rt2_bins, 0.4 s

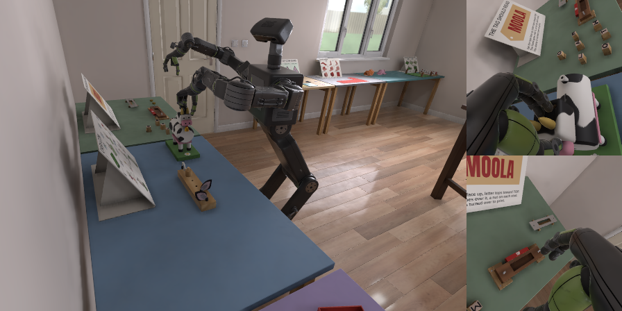R 448 -516 331, 6 -7 -100, 64 -76 9, 76, tips 15 1 124, 24 92 125, 6 92 125, -10 41 66, -22 39 60. L 429 -35 240, 8 -9 -99, -54 83 -12, 36, tips 16 -18 125, 24 -69 125, 6 -69 126, -10 -41 63, -22 -40 58. Base. Camera 617 1206 650, -29 -84 -46, -95 30 6

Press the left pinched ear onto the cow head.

0 128 128 128 128 128 128 53 128 128 128 128 128 128 128 128 128 128 128 128 128 128 128 128 129 137 128 128 128 180 127 127 128 128 128 128 128 128 128 128 128 130 129 129 129 128 128 128
